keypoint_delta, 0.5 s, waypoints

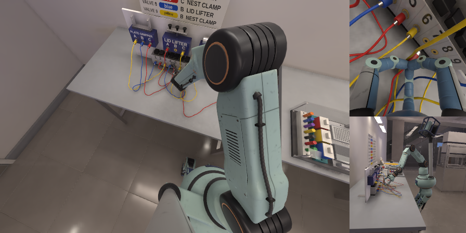R 49 621 533, 9 71 70, 99 -11 -1, 0, tips 0 -8 133, 7 4 129, -6 7 133. Base. Head 18 68. Camera 661, 0 93 37, 100 0 0

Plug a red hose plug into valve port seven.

R502502505505500500496501500t500506497i498499499m507492494 B500500500 E499500
